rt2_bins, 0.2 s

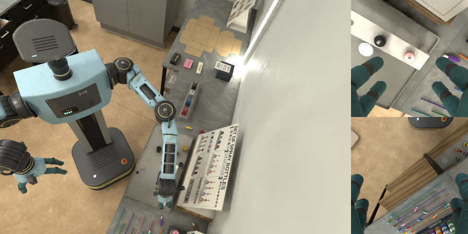R 357 -203 399, 0 0 -100, 0 100 0, 112, tips 19 -66 131, 19 66 131, -19 66 131, -19 -66 131. L 597 172 116, 0 0 -100, 94 -34 0, 65, tips 19 41 131, 19 -40 131, -19 -40 131, -19 40 131. Base. Camera 711 15 1198, -37 35 -86, 51 85 13

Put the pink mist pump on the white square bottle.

0 128 128 128 128 128 128 0 128 128 128 128 128 128 128 128 128 128 128 128 128 128 128 128 128 128 106 128 128 128 128 128 128 128 128 128 128 128 128 128 128 128
